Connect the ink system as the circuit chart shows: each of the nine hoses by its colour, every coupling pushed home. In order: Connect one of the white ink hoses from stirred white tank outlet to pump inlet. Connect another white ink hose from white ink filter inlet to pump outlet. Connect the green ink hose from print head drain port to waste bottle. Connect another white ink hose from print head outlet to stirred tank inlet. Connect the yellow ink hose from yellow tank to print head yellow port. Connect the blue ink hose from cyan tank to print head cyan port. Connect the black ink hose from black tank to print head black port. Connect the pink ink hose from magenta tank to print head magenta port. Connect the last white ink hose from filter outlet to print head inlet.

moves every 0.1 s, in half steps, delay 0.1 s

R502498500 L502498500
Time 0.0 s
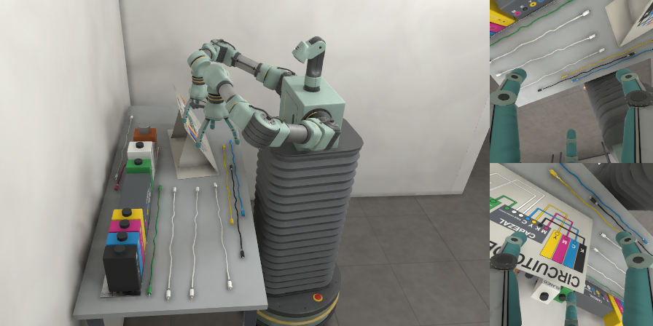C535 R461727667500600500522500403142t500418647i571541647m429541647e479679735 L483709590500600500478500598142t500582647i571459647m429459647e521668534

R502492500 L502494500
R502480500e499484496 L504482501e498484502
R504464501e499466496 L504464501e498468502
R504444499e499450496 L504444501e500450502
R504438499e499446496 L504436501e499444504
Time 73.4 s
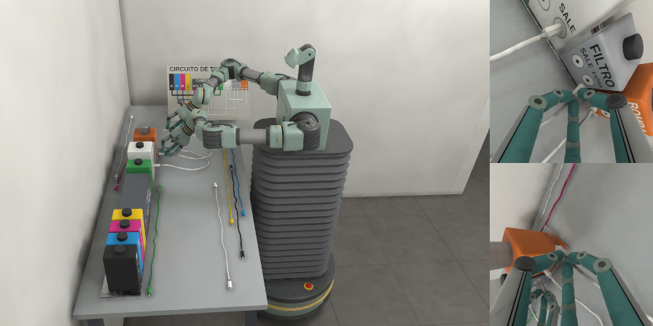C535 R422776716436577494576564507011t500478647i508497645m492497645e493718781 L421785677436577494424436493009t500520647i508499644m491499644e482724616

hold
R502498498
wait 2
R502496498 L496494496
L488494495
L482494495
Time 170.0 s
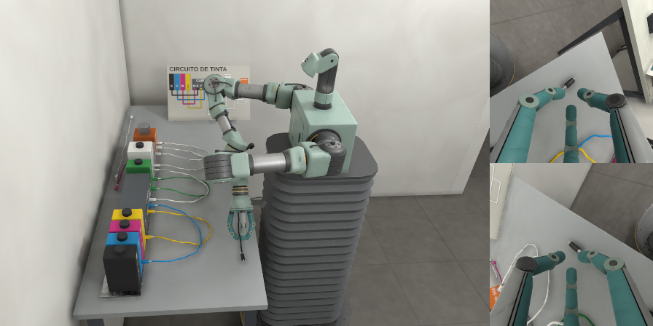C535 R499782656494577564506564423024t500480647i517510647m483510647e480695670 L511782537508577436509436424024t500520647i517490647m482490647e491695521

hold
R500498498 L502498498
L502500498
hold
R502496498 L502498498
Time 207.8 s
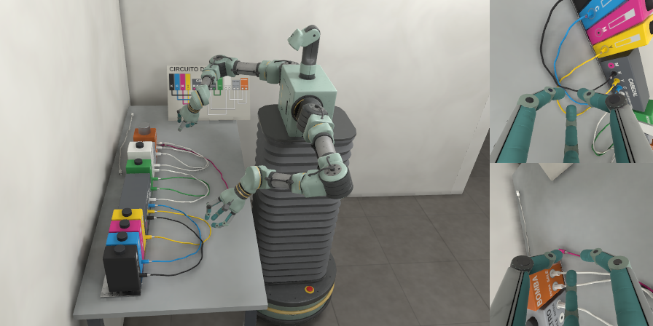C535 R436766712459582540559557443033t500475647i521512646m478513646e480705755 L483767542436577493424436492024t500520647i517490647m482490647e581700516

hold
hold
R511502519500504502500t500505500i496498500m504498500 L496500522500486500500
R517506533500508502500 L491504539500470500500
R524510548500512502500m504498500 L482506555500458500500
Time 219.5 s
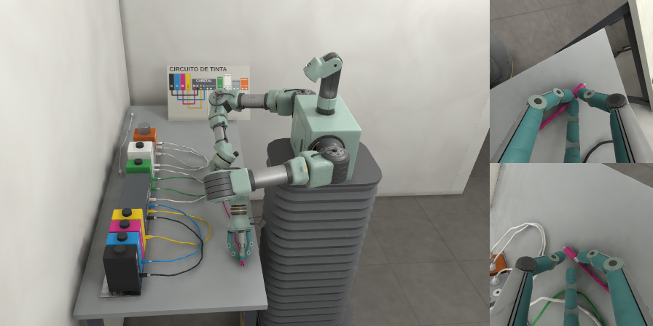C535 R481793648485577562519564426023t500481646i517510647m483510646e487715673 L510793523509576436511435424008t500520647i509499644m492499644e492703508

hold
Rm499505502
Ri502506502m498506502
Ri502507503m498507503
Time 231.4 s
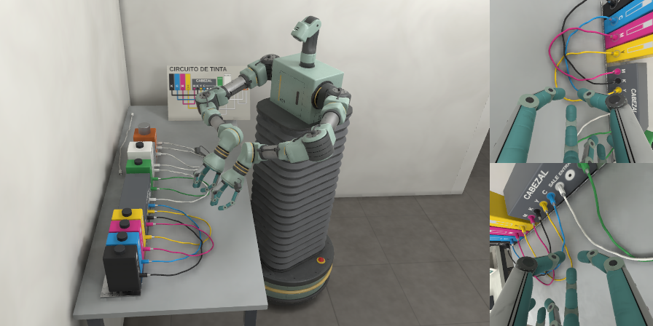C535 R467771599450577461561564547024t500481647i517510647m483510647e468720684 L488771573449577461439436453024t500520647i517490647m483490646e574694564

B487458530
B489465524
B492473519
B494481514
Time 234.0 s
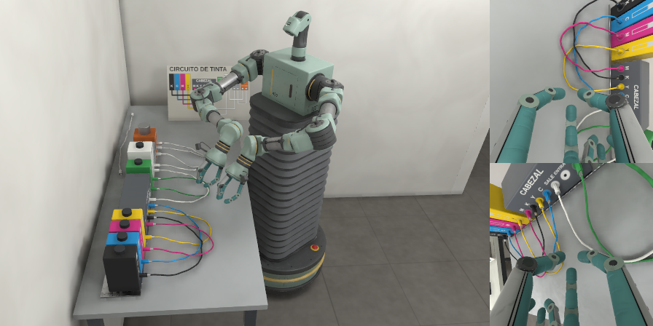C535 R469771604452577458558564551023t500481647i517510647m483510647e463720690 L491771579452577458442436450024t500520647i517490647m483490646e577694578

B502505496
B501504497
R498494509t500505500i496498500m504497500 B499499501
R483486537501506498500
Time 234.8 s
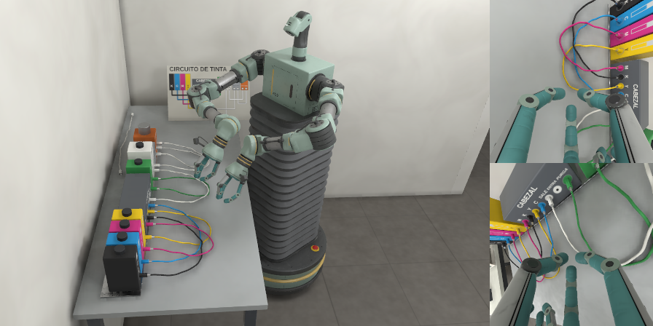C535 R463767615451579462563562547011t500487647i512507647m488507647e455717699 L490770579451577458442436450024t500520647i517490647m483490646e577694577

R442464618505522491500t500505500i495497500m505497500
R438460620505522491500t500505500i495497500m505497500
R438460623505522491500t500505500i495497500m505497500
R436460623505522491500t500501499i498499499m502499499
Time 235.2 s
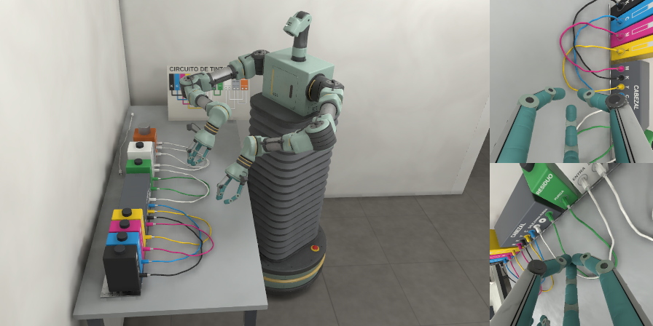C535 R451761637451582471572557539000t500493647i507504648m493505648e445710715 L490771578451577458442436450024t500520647i517490647m483490646e577694577

R437462621505522491500t500506497i492496496m507496496
R437464619505522491500t500510495i488493493m512493493
R438464617505522491500t500511495i486492492m513492492
R437466619506522492500i487492492
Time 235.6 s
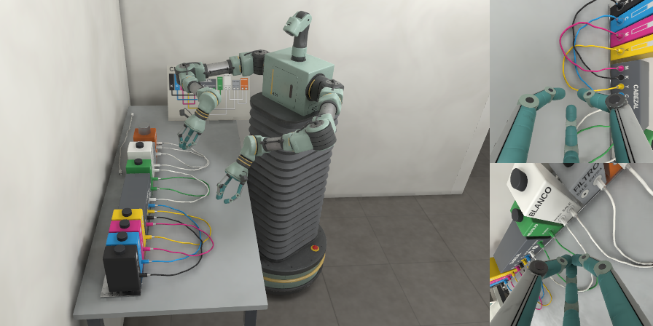C535 R442756655452585478579552532000t500494647i506504647m494504647e440703734 L490771578451577458442436450024t500520647i517490647m483490646e577694577

R437468619505522494500t500510495
R434472619504522495500
R434478619504522495500
R431484619504522498500
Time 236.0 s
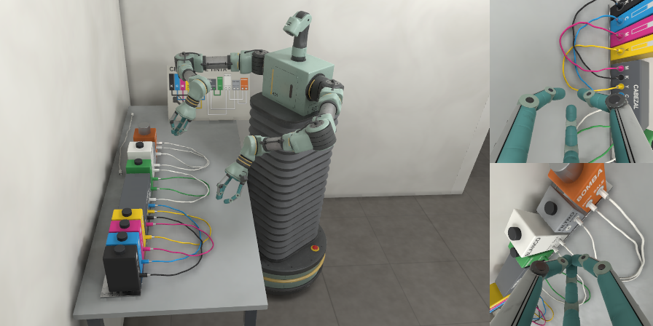C535 R429750678453588487585548521000t500494647i506504647m494504647e438699754 L490771579451577458442436450024t500520647i517490647m483490646e577694577

R429488618503522500500
R428492617502522501500
R425496617502522504500
R423504616502520504500
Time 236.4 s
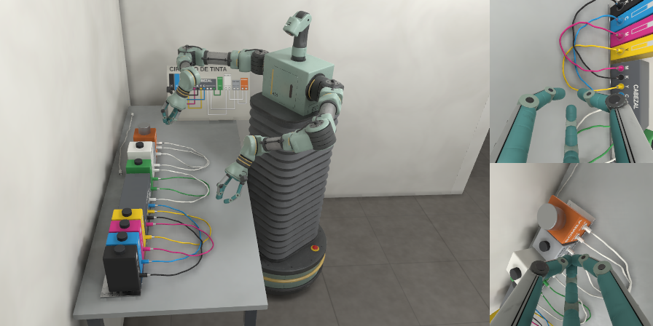C535 R418749696453588493587548512000t500494647i506504647m494504647e441698772 L490771579451577458442436450024t500520647i517490647m483490646e577694577

R420508613502520507500
R420512610502520507500
R421514609501520508500
R421516609500520510500
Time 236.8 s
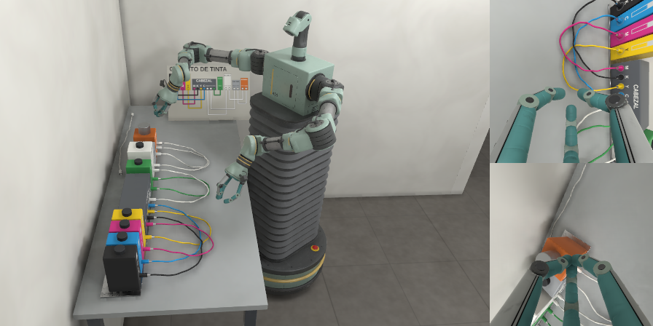C535 R404751715449586500586551502000t500494647i506504647m494504647e447700786 L490770579451577458442436450024t500520647i517490647m483490646e577694577

R423516610500520510500
R423516610501520511500
R423518607501520511500
R421522606501518511500
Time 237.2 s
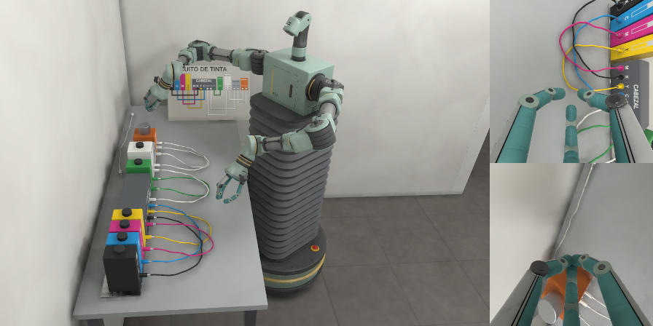C535 R388755736445583507582556491000t500494647i506504647m494504647e452700796 L490770579451577458442436450024t500520647i517490647m483490646e577694577

R418528603500518510500
R421538600501516508500
R422550596501514508500
R426564587501510506500
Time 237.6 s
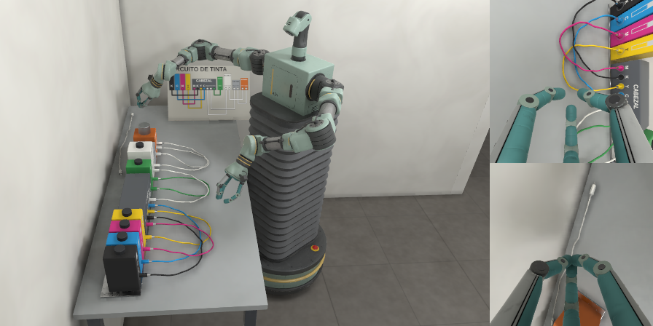C535 R373762754442580513578560483000t500494647i506504647m494504647e454702799 L490770579451577458442436450024t500520647i517490647m483490646e577694577

R427576577501508506500
R430588567
R435592558
R444586547
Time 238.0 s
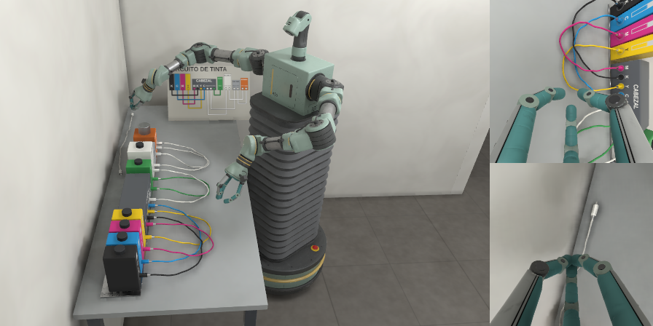C535 R362774766441579516577561480000t500494647i506504647m494504647e452707795 L490770579451577458442436450024t500520647i517490647m483490646e577694577

R455568536
R474542520
hold
hold
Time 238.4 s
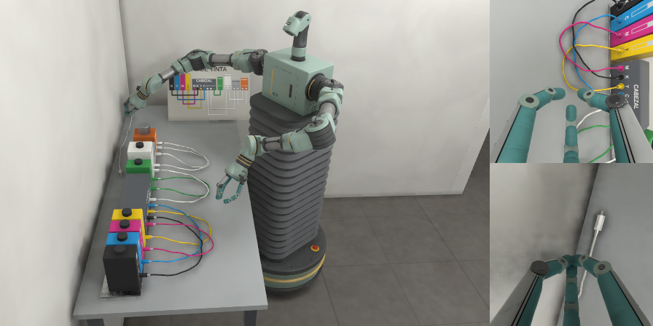C535 R354786772441579516577561481000t500494647i506504647m494504647e450712789 L490771579451577458442436450024t500520647i517490647m483490646e577694577

hold
hold
hold
hold
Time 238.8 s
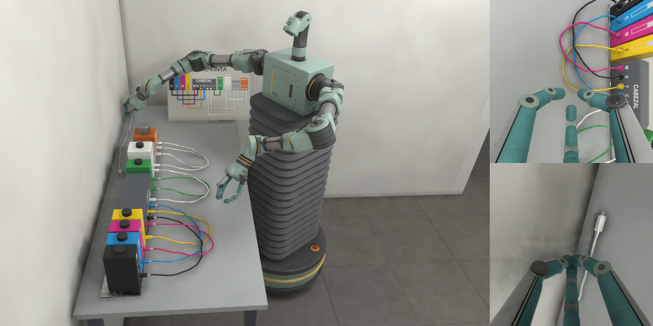C535 R354786772441579516576561480000t500494647i506504647m494504647e450712789 L490770579451577458442436450024t500520647i517490647m483490646e577694577

R504496498
R505496494
R505496494
hold
hold
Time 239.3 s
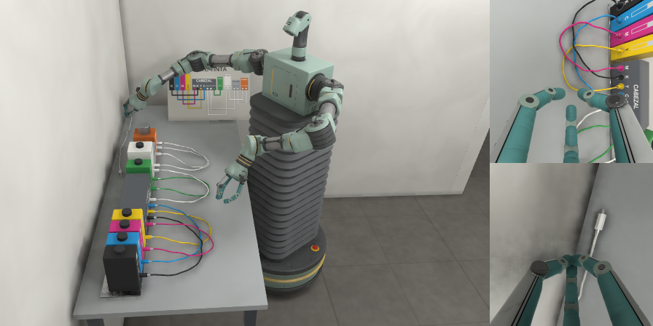C535 R354786771441579516576561480000t500494647i506504647m494504647e450713789 L490770579451577458442436450024t500520647i517490647m483490646e577694577

hold
R503514500
R500532500
R500548500
R501546498
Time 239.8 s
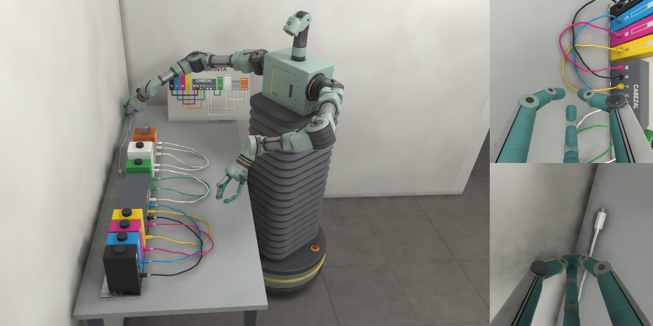C535 R354791771441579516576561481000t500494647i506504647m494504647e449715786 L490770579451577458442436450024t500520647i517490647m483490646e577694577

R519530495498500493500
R541512494496500486500
R564500491492500478500
R577498488492500472500
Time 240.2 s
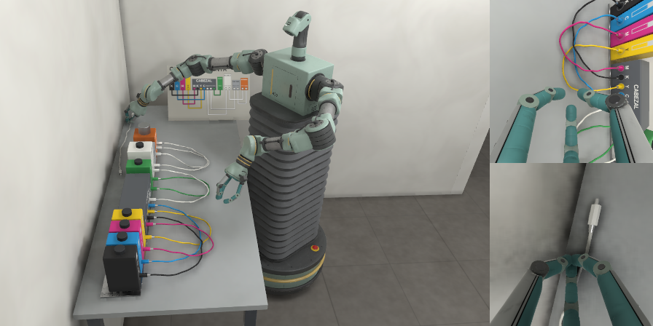C535 R357795770444582515579558480000t500494647i506503647m494503647e450716788 L490771579451577458442436450024t500520647i517490647m483490646e577694577

R585498487491500470500e506472528
R585498487493500468500
R587498488493500468500
R585498487493500468500
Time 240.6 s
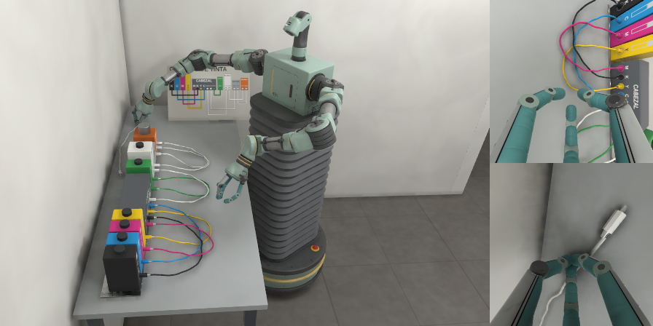C535 R373795768461591510588541477000t500494647i506503647m494503647e452711794 L490771579451577458442436450024t500520647i517490647m483490646e577694577

R581498486493500468500
R570494487494498472500
R542472493495498478500
R513444500495500483500
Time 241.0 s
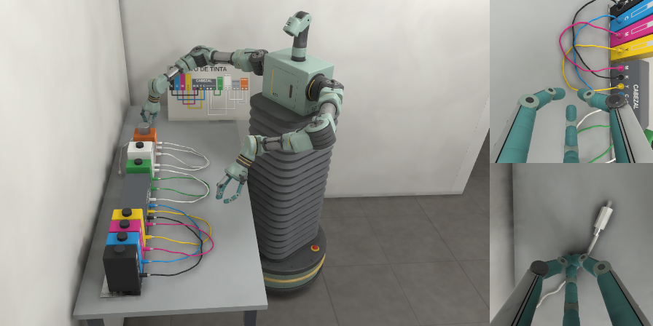C535 R384794766476597507594525476000t500494647i506504647m494504647e453708797 L490770579451577458442436450024t500520647i517490647m483490646e577694577

R497416510494502479500
R497410516493500474500
R503432513495500478500
R505464507
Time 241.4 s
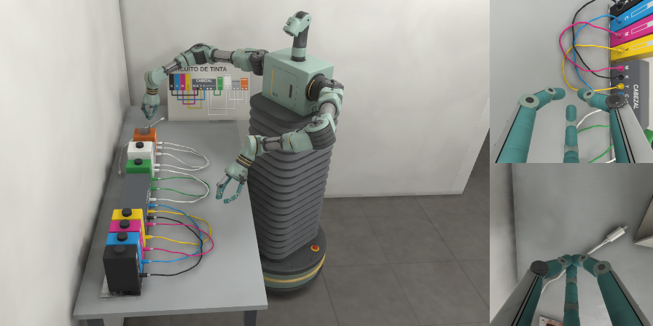C535 R384783767487599503596514475000t500494647i506504647m494504647e453705797 L490770579451577458442436450024t500520647i517490647m483490646e577694577

hold
hold
hold
hold
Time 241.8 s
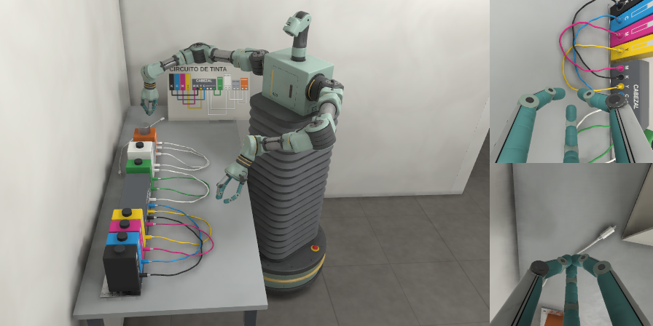C535 R384780768490599503596510475000t500494647i506504647m494504647e452704796 L490771579451577458442436450024t500520647i517490647m483490646e577694577

hold
R504496501
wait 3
R515498510503510497500
R526500519506522492500t500504496i494496495m506496495
R538500526507532488500t500493498i505503498m495503498
R540502527509536486500t500485500i512507500m488507500
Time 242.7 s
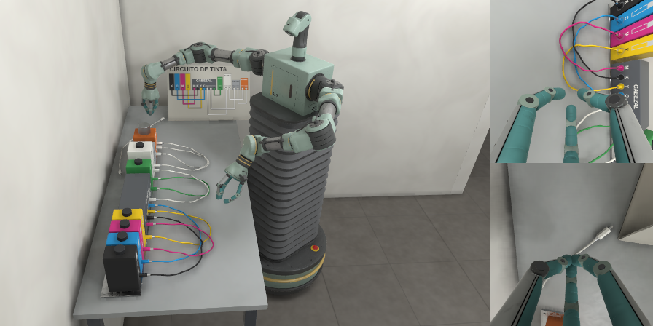C535 R387781770493600506594509468000t500493647i506504647m494504647e453704797 L490771579451577458442436450024t500520647i517490647m483490646e577694577

R540502527509536486500i512507500m488507500
R538502529511534486500t500490501i510506501
R538502529511534486500
R535502526510532488500m498501501
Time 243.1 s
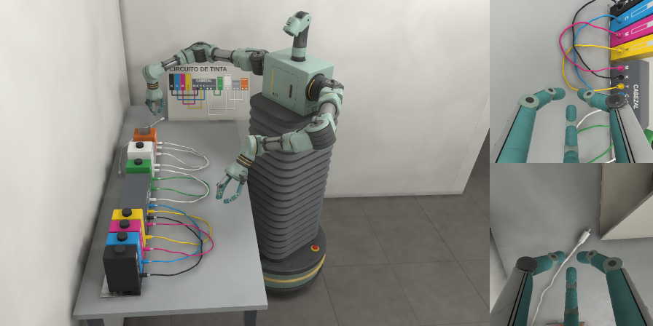C535 R393782775503599512586503450025t500479647i518510646m482510646e454704798 L490770579451577458442436450024t500520647i517490647m483490646e577694577

R526500519506524492500
R515498510504512495500
hold
hold
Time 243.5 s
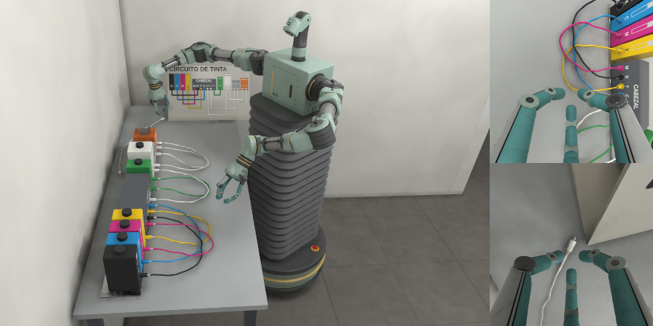C535 R397782778509599515579502439028t500478647i519511646m481511647e454704798 L490770579451577458442436450024t500520647i517490647m483490646e577694577

hold
R505516504
R508534506500502500500
R510550510
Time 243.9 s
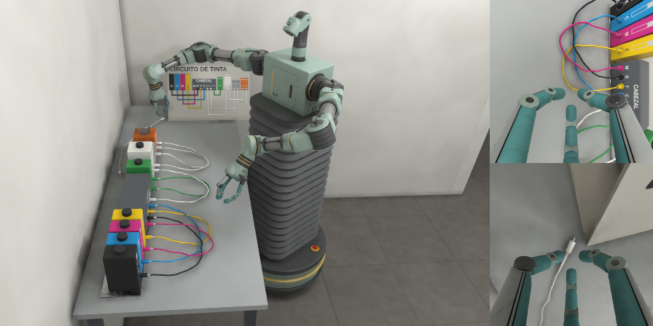C535 R398786779510598515579501439028t500478647i519511646m481511647e454705798 L490771579451577458442436450024t500520647i517490647m483490646e577694577

R509552508
R508550506
R509542505
R506526505
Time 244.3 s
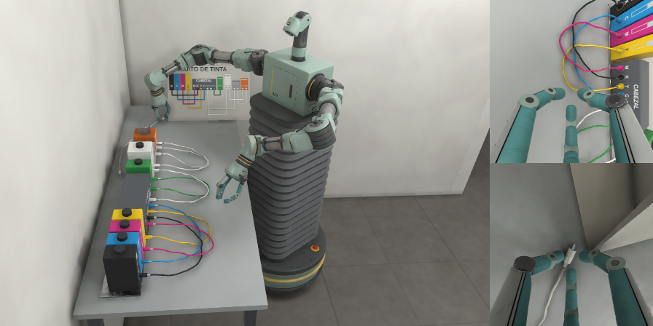C535 R399794780510598515579501438027t500478647i518511646m481511647e453708797 L490771579451577458442436450024t500520647i517490647m483490646e577694577

hold
hold
Rm498501501
hold
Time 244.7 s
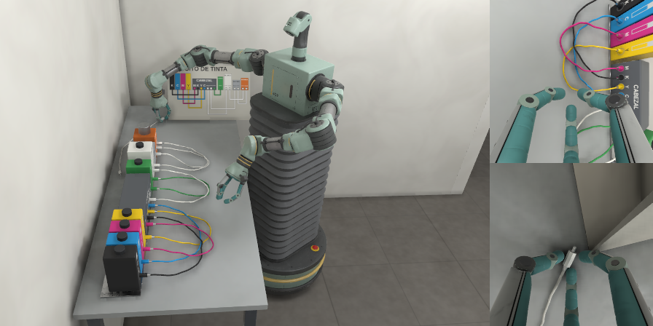C535 R399795780510599514579501438027t500478647i518511646m482511646e453708796 L490771579451577458442436450024t500520647i517490647m483490646e577694577

Rt500504500i498498501m502499501
Rt500505500i497497500m503498501
R505502504t500505500
Rt500505500i495497500m503498501
Rt500505500i496497500m503498501
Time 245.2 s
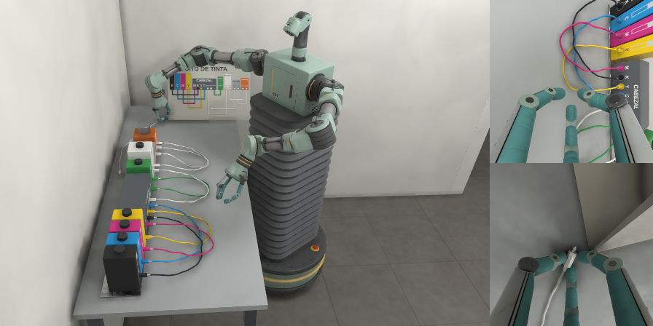C535 R399795780509599514579501438017t500484647i515509647m486508646e453708797 L490771579451577458442436450024t500520647i517490647m483490646e577694577

Rt500499500i496497500m499501501
Rt500502499i499499499m500499500
Rt500514493i485491491m515491491
Rt500527485i472483478m529483479
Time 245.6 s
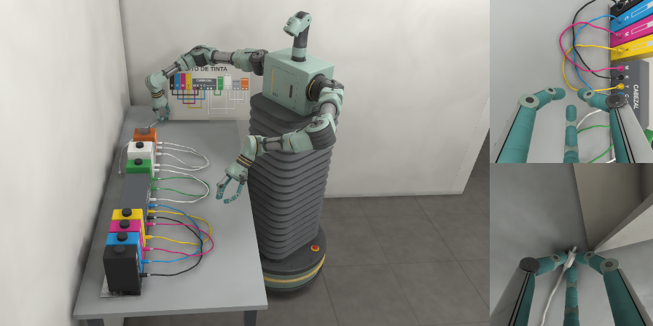C535 R399795780509599514579501438014t500484647i512507646m487508646e453708797 L490771579451577458442436450024t500520647i517490647m483490646e577694577

Rt500533477i465479467m536478467
Ri473479473m532478469
Ri477478475m530477471
Rt500529481i476479474m529479473
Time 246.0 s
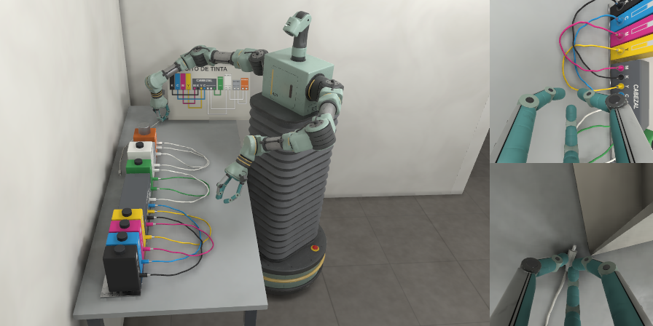C535 R399795780510598515579501438007t500487646i503508643m492509644e453709797 L490770579451577458442436450024t500520647i517490647m483490646e577694577

Rt500529480i475479473m529479472
Rt500531479i473478471m531478470
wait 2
R503478490500506500500
R506460477499512502500
R518446456497522503500t500529481i475479474m528479473
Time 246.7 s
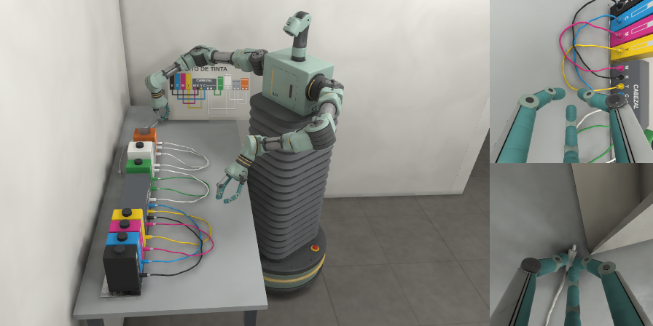C535 R399793779510598514577501436006t500487645i503508643m493509644e453708797 L490771579451577458442436450024t500520647i517490647m483490646e577694577

R534446440493528505500t500523486i481482482m523483481
R547452430493534505500t500522487i482483483m522483482
R554458425492536506500
R558464423493538505500t500524486i480482481m523482480
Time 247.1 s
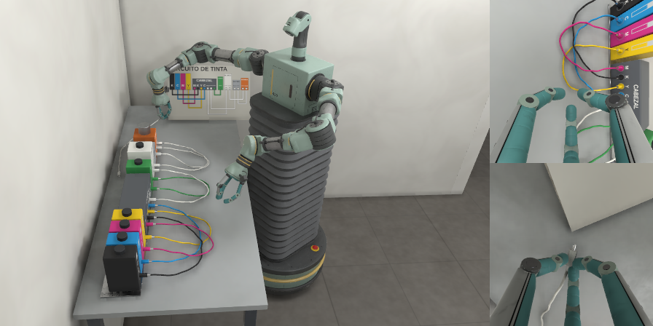C535 R406784766509599509562501422007t500486646i504508643m492509644e455704801 L490770579451577458442436450024t500520647i517490647m483490646e577694577

R560470423493536505500t500527483i477480477m526481476
R562474424495536503500t500530480i474479473m529479472e499486502
R563478423495536503500t500531479i473478471m531478470
R563480423496536502500t500526483i478481478m526481477
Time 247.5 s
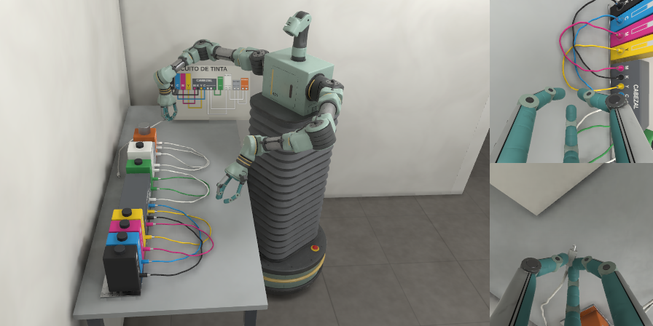C535 R415781754507600504546500411006t500487646i503508643m493509644e456701802 L490770579451577458442436450024t500520647i517490647m483490646e577694577

R565484424499534502500t500522487i482483483m522483482
R565486424500534500500t500524485i480482481m523482480
R565488424499532502500t500523486i481483482m522483481
R560488430497530500500t500524485i480482481m523482480
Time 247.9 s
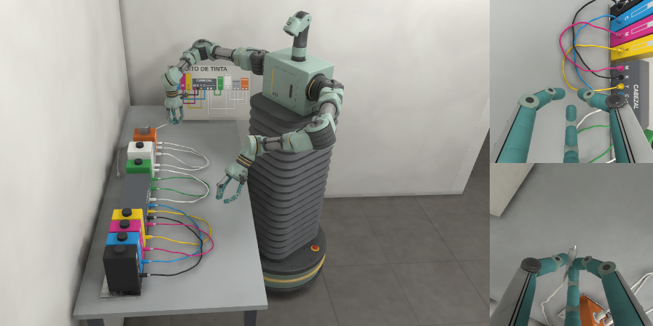C535 R427779740507600502525500403007t500487646i504508643m492509644e454702800 L490771579451577458442436450024t500520647i517490647m483490646e577694577

R552490442497526500500t500523487i482483483m522483482
R534492461498518499500
hold
R507496495
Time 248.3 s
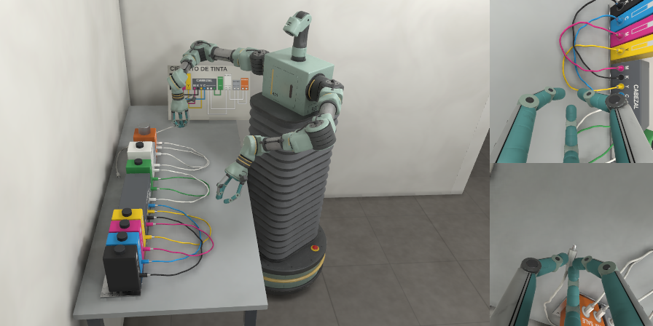C535 R432778733507600501516500401007t500486646i504508643m493509644e453702797 L490771579451577458442436450024t500520647i517490647m483490646e577694577

hold
hold
B501502497
B503507488
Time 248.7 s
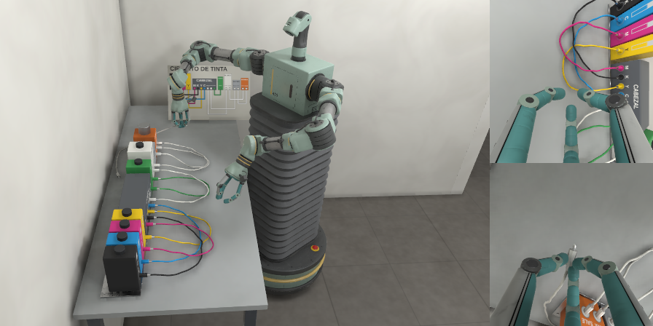C535 R432778734507600500515499401007t500486646i504508643m493509644e453702797 L489770579451577458441436450024t500520647i517490647m483490646e577694577

B505514474
B508522460
B511529449
B514535439
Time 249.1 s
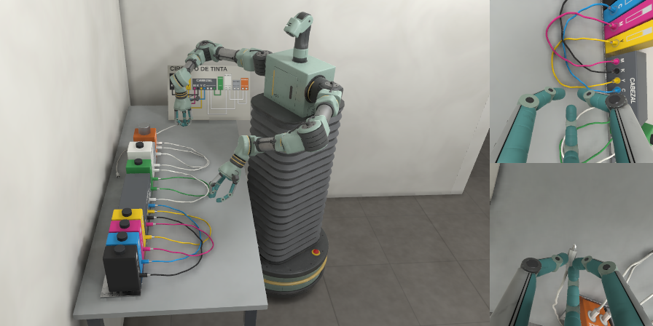C535 R439778741507600499503499400007t500486646i504508643m493509644e465702800 L477770580446577465436436458024t500520647i517490647m483490646e566694569

B515539430
B517542424
B518543422
B518543421
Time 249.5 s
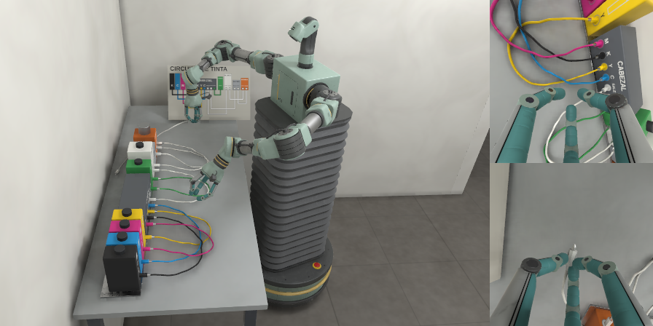C535 R452778749507600498484499401007t500486646i504508643m493509644e491702804 L459770584441577475429436471024t500520647i517490647m483490646e541694556

B517542423
B516539428
B514535436
B512530446
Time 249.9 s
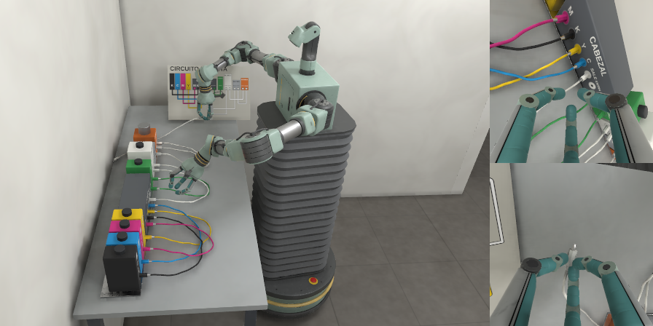C535 R468778757507600497462499407007t500486646i504508643m493509644e516702802 L438771595437577490424436487024t500520647i517490647m483490646e514694550

B509524458
B506517470
B503509484
hold
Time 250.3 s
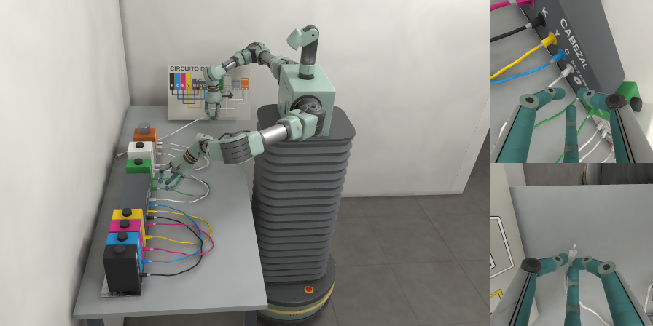C535 R474778759506600496455500410007t500486646i504508643m493509644e528702799 L431771599436577494423436493024t500520647i517490647m483490646e502694548

hold
hold
hold
hold
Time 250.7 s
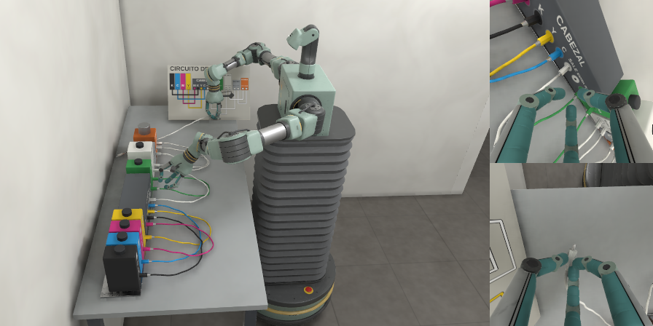C535 R474778760506600496455499410007t500486646i504508643m493509644e528702799 L432770600436577494424436493024t500520647i517490647m483490646e502694548

R503496492500502500500 L502498494
R508496472502510498500 L511496489500498500500
R513498449504520496500 L519496483500494500500
R519498421509530493500 L528496472500492500500
